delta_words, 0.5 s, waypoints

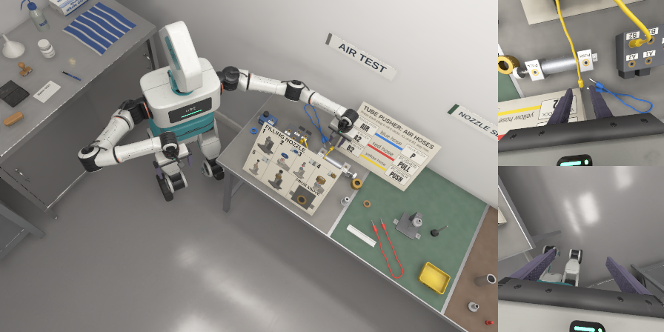R -209 1531 714, 0 100 0, -89 0 -45, 128. L 574 1629 947, 4 100 7, -79 -1 61, 42. Base. Camera 2592, 7 90 44, 100 -8 0

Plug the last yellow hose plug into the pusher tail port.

R right 0 L right 3 down 68 away 4 ccw 1 tipright 1 close 16 B500500500
